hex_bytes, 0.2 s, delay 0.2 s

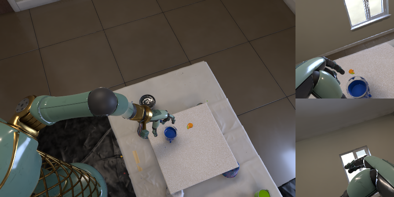R -185 627 -103, 33 18 93, 88 -42 -23, 81, tips 13 -10 103, 18 89 104, 3 89 105. L 74 914 299, 26 91 -32, -81 2 -59, 49, tips 13 4 104, 13 -80 103, 5 -37 63. Camera 1112, 1 91 42, 100 -1 0

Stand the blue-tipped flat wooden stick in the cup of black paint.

7FD7FF7F58008008000008008008008008008008008008007CF9C68D08C97C88EEBBA8107977F780F85C801800800800
